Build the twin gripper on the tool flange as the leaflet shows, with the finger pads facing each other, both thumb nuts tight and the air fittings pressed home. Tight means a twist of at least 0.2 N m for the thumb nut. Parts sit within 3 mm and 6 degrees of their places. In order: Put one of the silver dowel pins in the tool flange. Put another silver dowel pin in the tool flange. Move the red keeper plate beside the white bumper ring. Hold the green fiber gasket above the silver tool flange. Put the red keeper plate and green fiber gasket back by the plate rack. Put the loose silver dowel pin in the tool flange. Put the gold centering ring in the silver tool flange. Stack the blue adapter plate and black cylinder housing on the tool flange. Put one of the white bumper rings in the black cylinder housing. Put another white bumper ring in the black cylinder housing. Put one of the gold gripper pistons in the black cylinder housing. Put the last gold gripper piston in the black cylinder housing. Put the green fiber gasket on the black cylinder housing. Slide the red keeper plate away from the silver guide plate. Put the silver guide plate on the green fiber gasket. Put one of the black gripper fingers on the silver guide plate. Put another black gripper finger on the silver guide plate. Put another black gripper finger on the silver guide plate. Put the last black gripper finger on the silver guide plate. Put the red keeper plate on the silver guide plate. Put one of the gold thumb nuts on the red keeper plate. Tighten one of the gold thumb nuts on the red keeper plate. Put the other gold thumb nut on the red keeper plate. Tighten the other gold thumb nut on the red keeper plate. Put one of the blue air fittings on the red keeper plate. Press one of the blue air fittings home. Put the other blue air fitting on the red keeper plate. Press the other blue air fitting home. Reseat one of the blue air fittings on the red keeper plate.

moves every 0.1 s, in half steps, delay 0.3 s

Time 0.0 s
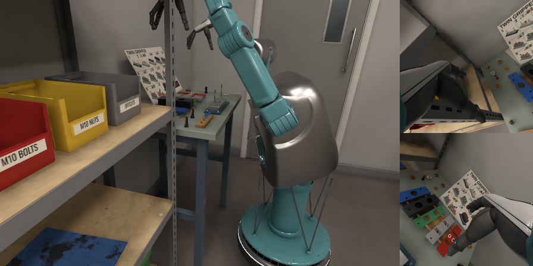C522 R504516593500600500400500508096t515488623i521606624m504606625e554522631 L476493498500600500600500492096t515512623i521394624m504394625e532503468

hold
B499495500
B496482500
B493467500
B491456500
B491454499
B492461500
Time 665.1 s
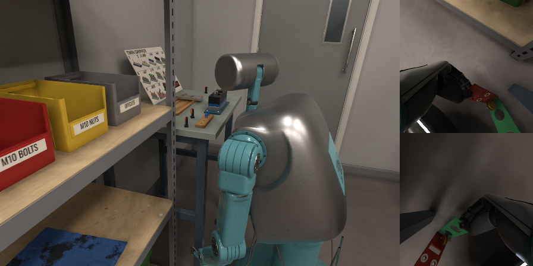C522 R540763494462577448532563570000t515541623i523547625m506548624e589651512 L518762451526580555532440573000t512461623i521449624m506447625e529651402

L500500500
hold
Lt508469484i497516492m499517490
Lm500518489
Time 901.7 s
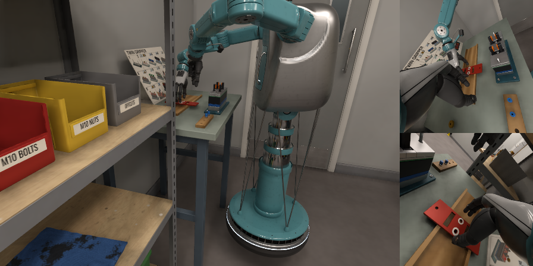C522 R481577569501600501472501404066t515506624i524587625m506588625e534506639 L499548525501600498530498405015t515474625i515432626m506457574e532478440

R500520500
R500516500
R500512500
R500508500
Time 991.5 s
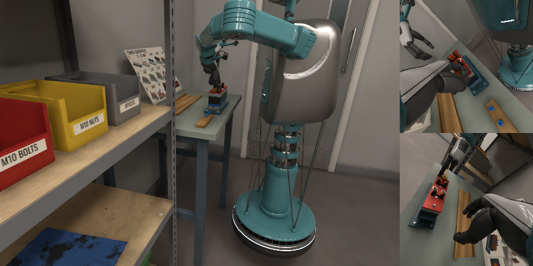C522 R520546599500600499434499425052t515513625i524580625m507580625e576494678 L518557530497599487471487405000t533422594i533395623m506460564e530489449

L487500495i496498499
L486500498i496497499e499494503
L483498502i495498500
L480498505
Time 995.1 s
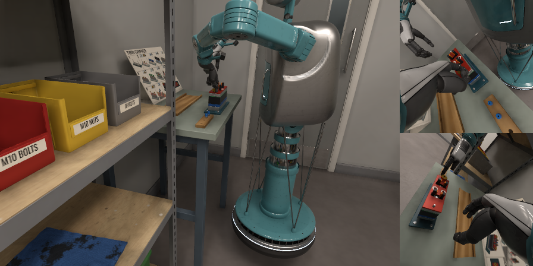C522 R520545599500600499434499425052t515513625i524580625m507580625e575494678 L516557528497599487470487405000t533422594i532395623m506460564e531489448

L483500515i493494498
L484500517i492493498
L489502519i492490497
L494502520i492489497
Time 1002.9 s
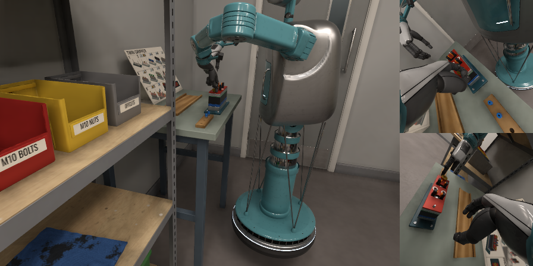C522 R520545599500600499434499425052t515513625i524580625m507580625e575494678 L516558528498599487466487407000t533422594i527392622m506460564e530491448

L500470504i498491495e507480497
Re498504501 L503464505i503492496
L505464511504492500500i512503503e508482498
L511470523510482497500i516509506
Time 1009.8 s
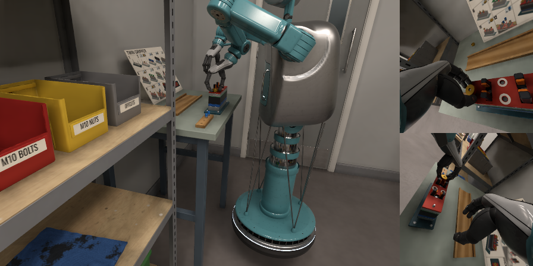C522 R520546599500600499434499425052t515513625i524580625m507580625e575495678 L522558545500600501595500531029t515475624i523431625m507431625e522475495

hold
Lt500496500i500503500m500504500
Lt500501500i500503500m500504500
Lm500504500
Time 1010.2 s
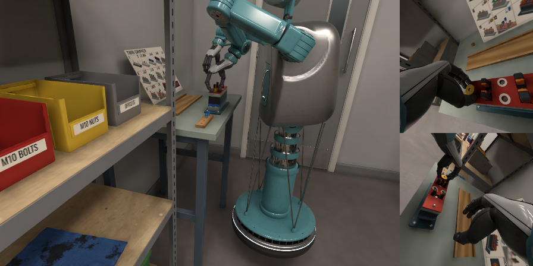C522 R520545599500600499434499425052t515513625i524580625m507580625e575495678 L523558545500600501595500531025t515473624i523433625m507434625e522475494

Li500498500m500504500
Lt500493499i500501500m499502500
Lt501482495i499507498m499506497
Lt501482495m499506497
Lt502483495i499507498m500507496
Lt502479493i499510497m500509496
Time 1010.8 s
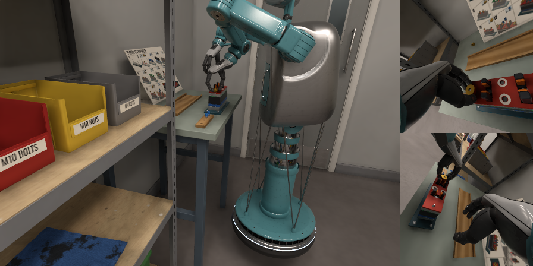C522 R520546599500600499434499425052t515513625i524580625m507580625e575495678 L522558545500600501595500531023t515474624i524434625m507438625e522475494

L500500500500510500500t503475491i498512496m500510495
L500500500500522500500t503472489i498514495m499511495
L498500501500526500500t504469487i498516494m499513494
L498498501500526500500t503468486i498517494
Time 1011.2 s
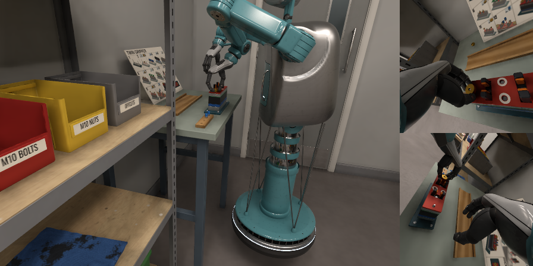C522 R520545599500600499434499425052t515513625i524580625m507580625e575495678 L523558545500600501596500528018t515470624i524436625m506440624e522475494

L498498501500528500500
L498500501500528500500t501468486m500510495
L499500503501528502500
L499500503500528500500
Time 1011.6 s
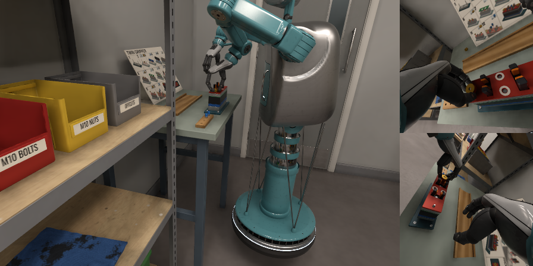C522 R520545599500600499434499425052t515513625i524580625m507580625e575495678 L523558545500600501599500511016t518470624i524435625m506442623e522475490

L497500504502526499500e504496471
L499500503502526499500t499468486
hold
L499500503500506500500
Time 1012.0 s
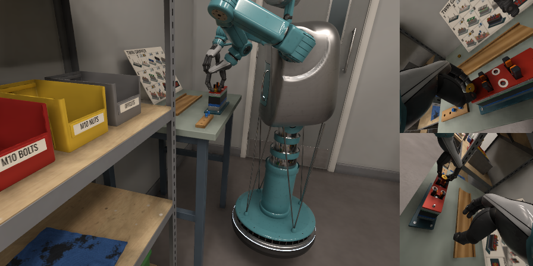C522 R520545599500600499434499425052t515513625i524580625m507580625e575495678 L523559545500600500600500491016t518470624i524435625m506442623e522475484

hold
hold
L499500503500512500500
L499498503500522500500
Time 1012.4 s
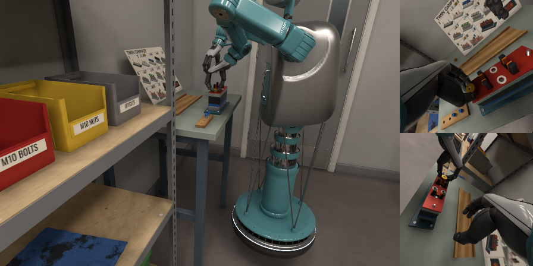C522 R520546599500600499434499425052t515513625i524580625m507580625e575495678 L522559545500600501598500482016t517470624i524435625m506442623e523474481

L499498503500524500500
L499500503500524500500t498469486i498518493m500509496
L499500503500526500500
L499498503500526500500e508496476
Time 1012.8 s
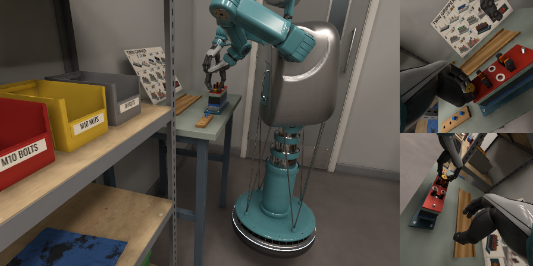C522 R520546599500600499434499425052t515513625i524580625m507580625e575495678 L522558545500600501596500473016t517470624i524435625m506442623e523475478

L499498503500524500500
L499500503500524500500
L499500503502526499500
L501498502502524499500
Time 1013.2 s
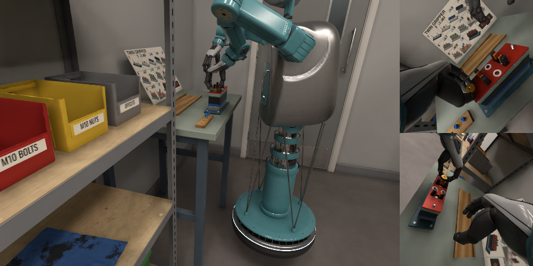C522 R520545599500600499434499425052t515513625i524580625m507580625e575495678 L522558545500600500590500456016t516469624i524435625m506442624e525475473

L501498502501516502500
Lt502468487i496522493m500511496
Lt510476491i496523492
Lt512481492i497518494m499509496
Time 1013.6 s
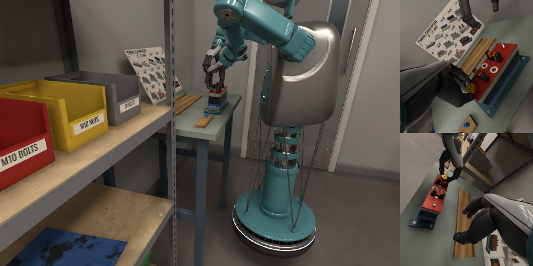C522 R520546599500600499434499425052t515513625i524580625m507580625e575495678 L522558544500600501582501442012t510466622i525435625m506444623e526475467

Lt511486494i497516494m499512494
Lt509496499i498509497m499505497
Lt505514505i499498500m500492501
Lt503527507i500489501m500485502
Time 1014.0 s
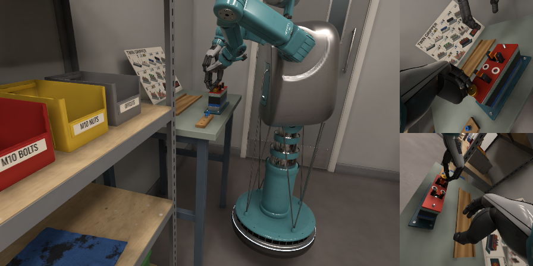C522 R520546599500600499434499425052t515513625i524580625m507580625e575495678 L521558545499600501581502441000t507449617i524440625m506445623e526475467

Lt503530507i500488500m500484502
Lt505535507
Lt509534506i500496500
Lt512519502
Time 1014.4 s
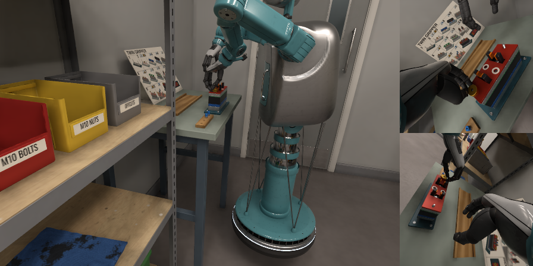C522 R520546599500600499434499425052t515513625i524580625m507580625e575495678 L521557545498600501580502441010t506457619i524431626m507433625e526475467

Lt505500500
L500500500t501492500i500501500
Lt498490500
hold
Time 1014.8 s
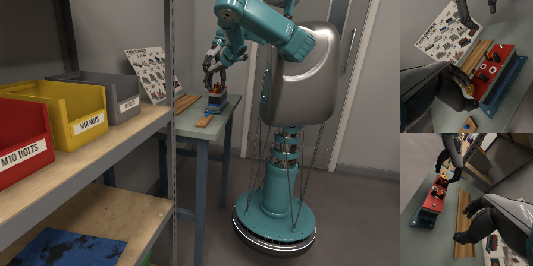C522 R520546599500600499434499425052t515513625i524580625m507580625e575495678 L522558545499600501580501440046t516489625i524427625m506428625e526475467

L500500500499498498500
L500500500499484498500
L500500500500470500500e491494533
L501502502500464500500
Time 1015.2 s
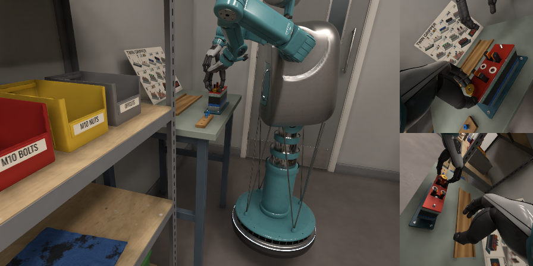C522 R520546599500600499434499425052t515513625i524580625m507580625e575495678 L522558545500600501580501441036t516479625i524428625m506428625e526475467

L501500502500464500500
L501502502500462500500
L501500502500462500500
L501500502500464500500e495496545
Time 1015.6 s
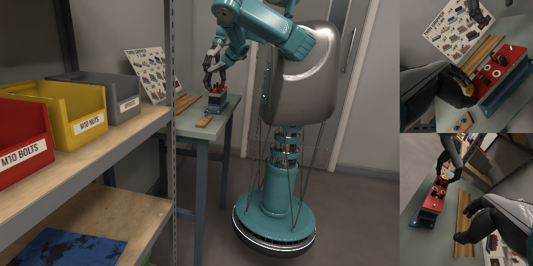C522 R520545599500600499434499425052t515513625i524580625m507580625e575494678 L522558545500600501591500459036t515478625i524428625m506428625e524475473

L501502502500464500500
L501502502500464500500
L500502500498466501500
L500500500498480501500
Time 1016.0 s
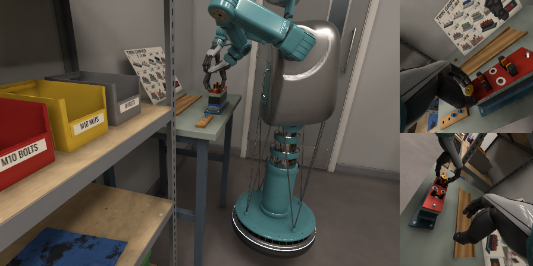C522 R520545599500600499434499425052t515513625i524580625m507580625e575494678 L522558545500600501599500487036t515478625i524428625m506428625e523475481

hold
L500500500500498500500
hold
hold
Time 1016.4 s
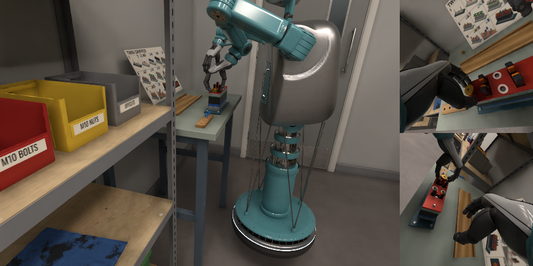C522 R520546599500600499434499425052t515513625i524580625m507580625e575494678 L523559546500600501600500506037t515479625i524428625m506428625e522475489

Lt501498499
hold
Lt501500500i500505500m500505500
Lt500501500
L500498500i500505500m500505500
Li500505500m500505500
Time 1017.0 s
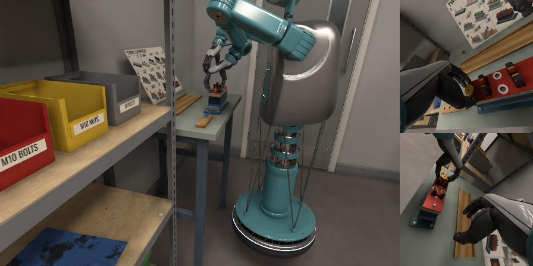C522 R520545599500600499434499425052t515513625i524580625m507580625e575494678 L523559546500600501600500507035t515477624i524428625m506428625e522475489

Li500505500m500505500
Li500505500m500505500
Li500501500m500505500
Lt500497500i500503499m500502499
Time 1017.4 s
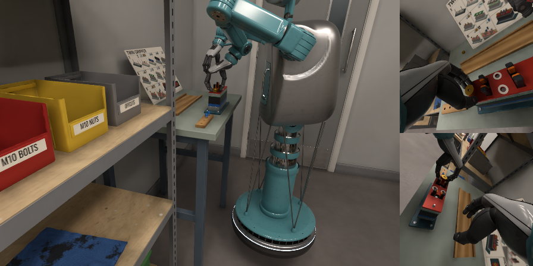C522 R520545599500600499434499425052t515513625i524580625m507580625e575494678 L523558546500600501600500507029t515479624i524435626m506434625e522475489

Lt501486498i499508498m500506497
Lt502474493i498514495m499511494
Lt503467488i497518493m499516492
hold
Lt504469487i496519493m499517492
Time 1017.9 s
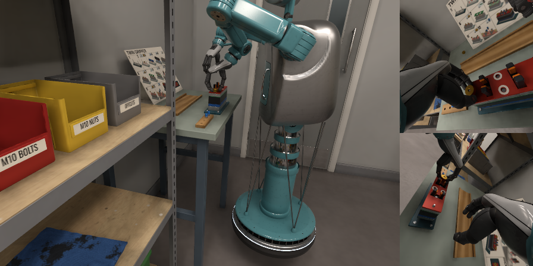C522 R520546599500600499434499425052t515513625i524580625m507580625e575494678 L522558546500600501600500507021t516473624i524438625m506438625e522475489

hold
hold
hold
L502500499500510500500
L502500499500518500500
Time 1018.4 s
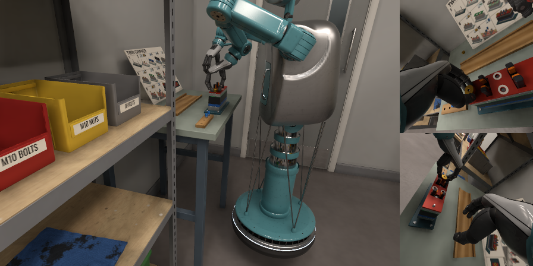C522 R520546599500600499434499425052t515513625i524580625m507580625e575494678 L522558546500600501600500507018t515471623i524438625m505439624e522475489

L501500497500522500500
L500500500499522498500e505494478
L500500500499522498500
L502500499500520500500t501470488i498521492m501516493
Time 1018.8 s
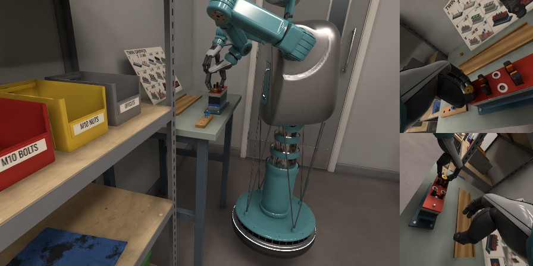C522 R520546599500600499434499425052t515513625i524580625m507580625e575494678 L522558546499600501600501500017t516471623i523438626m505439624e522475487

L502500499500512500500t499473490i498519493m501514494
Lt498472488i497520492
L503500501500502500500t498470488m499515493
Li496520492
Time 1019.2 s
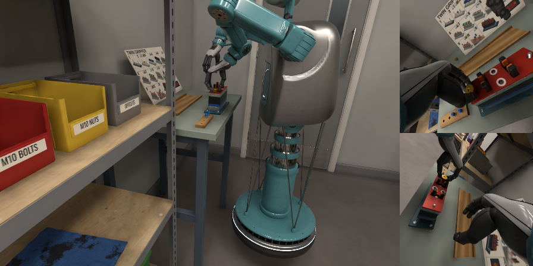C522 R520546599500600499434499425052t515513625i524580625m507580625e575494678 L522558545500600501599500484017t519471623i523438626m505441624e523475482

Lt497470488
L503500501500502500500
L503500501500510500500
L503500501500518500500
L502500499500522500500
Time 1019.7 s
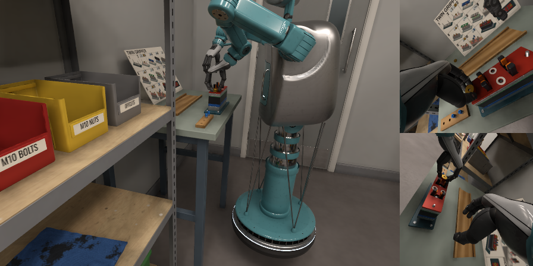C522 R520546599500600499434499425052t515513625i524580625m507580625e575494678 L522558545500600501598500482017t519471623i524438626m505441625e523475481

L502500499500524500500
L503500501500524500500t495470488
L503500501500522500500
L503500501501514497500t492470487m501513493e506496486
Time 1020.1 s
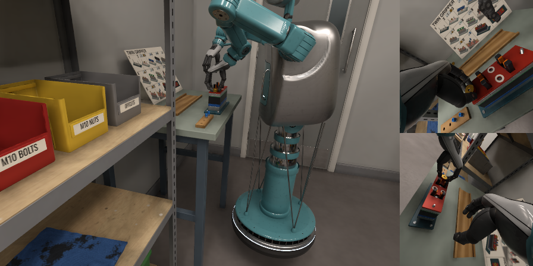C522 R520546599500600499434499425052t515513625i524580625m507580625e575494678 L522558545499600501596501472017t520471623i524438626m505441625e523475478

hold
L503500501500502500500
hold
hold
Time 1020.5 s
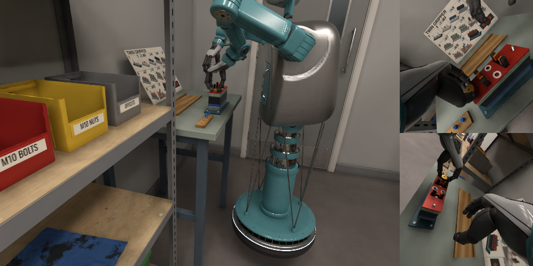C522 R520546599500600499434499425052t515513625i524580625m507580625e575494678 L522558545500600501591501459016t521471623i524438626m505442625e524475474

Lt494477492i498515494m499511495
Lt497492498i499505499m499504499
Lt500501500i500499500m500499500
Lt500501500i499498500
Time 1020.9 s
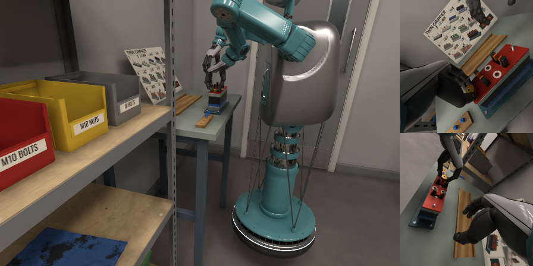C522 R520546599500600499434499425052t515513625i524580625m507580625e575494678 L522558545500600501591501459017t519471623i524438626m507440625e524475474

Lt500502500i499498500m501498500
Lt500502500i499498500m501498500
Lt499505500i500494500m500493500
Lt497510500i500488499m500486499
Lt496507500i500491499m499485499
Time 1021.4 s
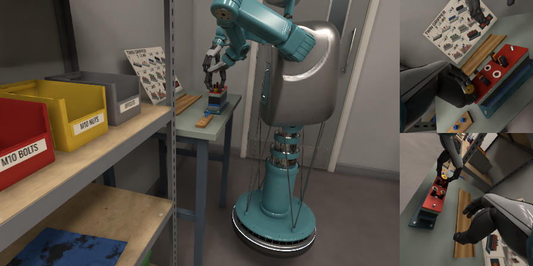C522 R520546599500600499434499425052t515513625i524580625m507580625e575494678 L522558545500600501591501458023t520474624i524435626m507438625e524475474

Lm499492500
Li500499500m499499500
hold
L500498500m500502500
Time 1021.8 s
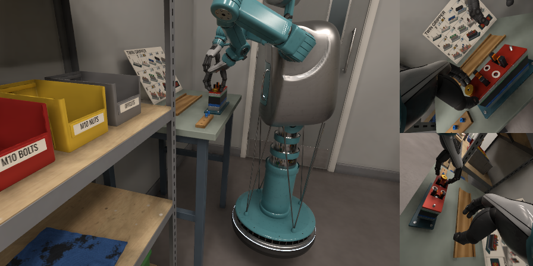C522 R520546599500600499434499425052t515513625i524580625m507580625e575494678 L523558545500600501591501458042t517481624i524425625m507424625e524475474

L500486500t499500501
L498474501t499502501i500498500m500498500
L494466501
L483460502
L457458503
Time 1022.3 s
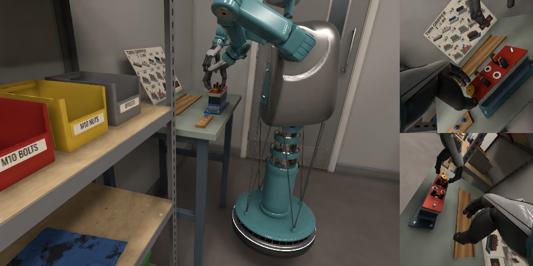C522 R520546599500600499434499425052t515513625i524580625m507580625e575494678 L522556545500600501591501458043t516482624i524424625m506425625e525474473

L439462503e517484476
L456476501
L485490501
L498498501
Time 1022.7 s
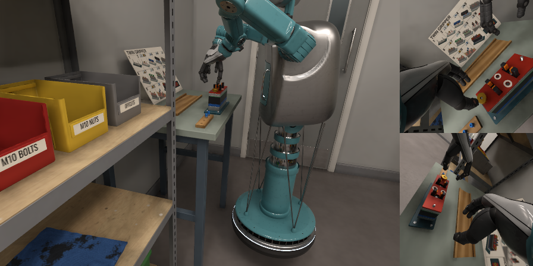C522 R520545599500600499434499425052t515513625i524580625m507580625e575494678 L516548546500600501591501458046t515484625i524423625m506423625e528470469

hold
hold
hold
L463494502500498500500
L425490505500496500500
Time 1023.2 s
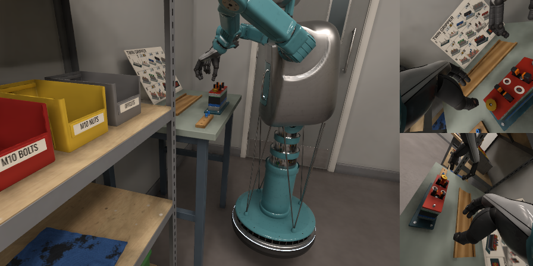C522 R520545599500600499434499425052t515513625i524580625m507580625e575495678 L512546546500600501591500458046t515484625i524423625m506422625e530469468

L409492504500496500500e493508503
L410496503500496500500
L412500502500494500500
L410504503500494500500
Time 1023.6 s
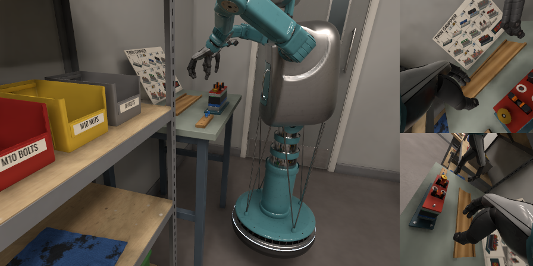C522 R520545599500600499434499425052t515513625i524580625m507580625e575494678 L502545547500600501592500460046t515484625i524423625m506422625e529470467

L410508503501494502500e484520523
L413512504501494502500
L413514504501494502500
L412518502500494500500
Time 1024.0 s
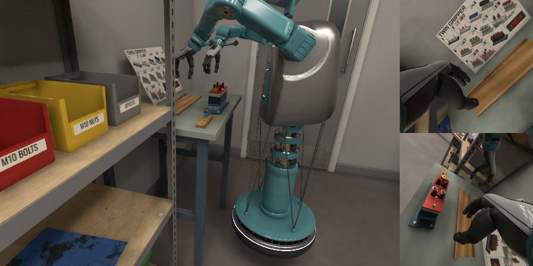C522 R520546599500600499434499425052t515513625i524580625m507580625e575495678 L480545547501600501593499464046t515484625i524423625m506422625e525474472

L414526501500494500500e479534539
L416530500501494502500
L419536501499496503500
L420544501499496503500
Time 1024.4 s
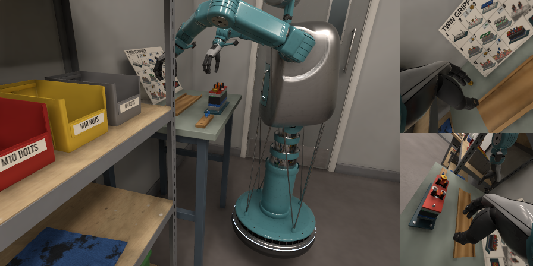C522 R520545599500600499434499425052t515513625i524580625m507580625e575495678 L461550548502600500595499468046t515484625i524423625m506422625e520482479

L425552501501496502500
L429558501
L440566500
L453572500
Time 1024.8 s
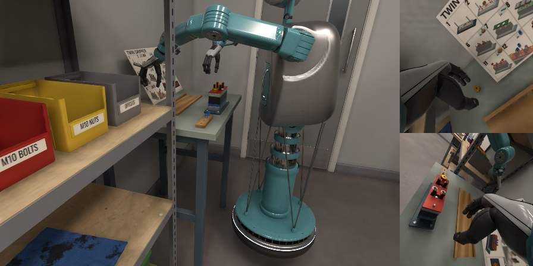C522 R520546599500600499434499425052t515513625i524580625m507580625e575495678 L445557548501600500596499471046t515484625i524423625m506422625e517490486

L473564500
L489550501
L496526500
hold
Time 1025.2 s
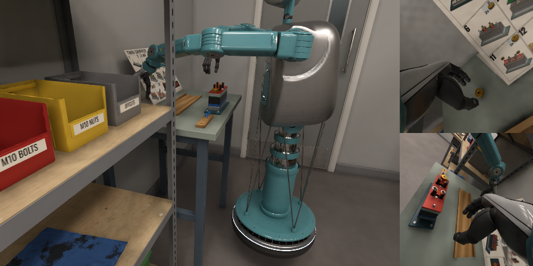C522 R520546599500600499434499425052t515513625i524580625m507580625e575495678 L434571547501600501596499471046t515484625i524423625m506422625e515507499

hold
L501502502
hold
hold
hold
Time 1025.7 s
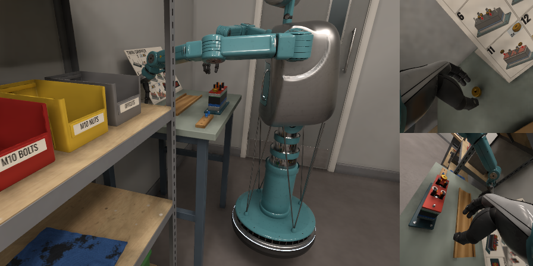C522 R520545599500600499434499425052t515513625i524580625m507580625e575495678 L433576547501600501596500471046t515484625i524423625m506422625e516512502

L501500502
hold
hold
hold
L497506504
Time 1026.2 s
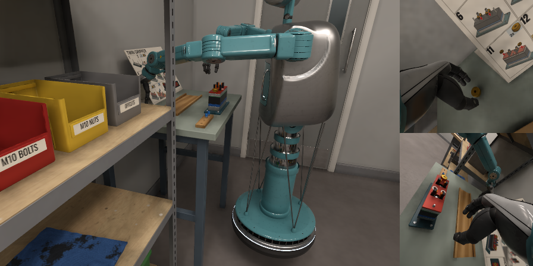C522 R520546599500600499434499425052t515513625i524580625m507580625e575495678 L433576548501600501596500471046t515484625i524423625m506422625e516513502

L496514506t500499500i500501500m500501500
L498522505
L499522503499500503500
L501520502
L500514500
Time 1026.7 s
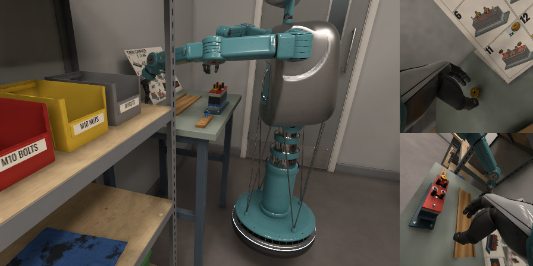C522 R520546599500600499434499425052t515513625i524580625m507580625e575495678 L433578548501600501596500471046t515484625i524423625m506423625e517514505

L500508500
L500506500
hold
hold
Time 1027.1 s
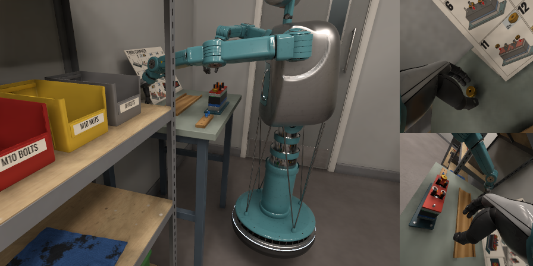C522 R520545599500600499434499425052t515513625i524580625m507580625e575495678 L433582549500600500596500471045t515483625i524423625m506423625e517517506

hold
Lt500494500i500506500m500505500
Lt500488500i500511500m500511500
Lt500488500i500512500m500511500
Lt500488500i500512500m500511500
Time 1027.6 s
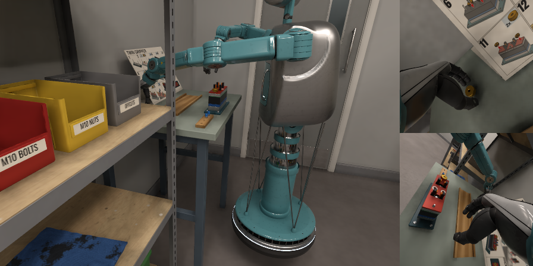C522 R520546599500600499434499425052t515513625i524580625m507580625e575495678 L433583549500600500596501471044t515483625i524423625m506423625e518518507

Lt500498499i500502500m500501500
Lt500493498i499502499m500502499
Lt501487496i499504498m500504498
Lt501485495i499507497m500506497
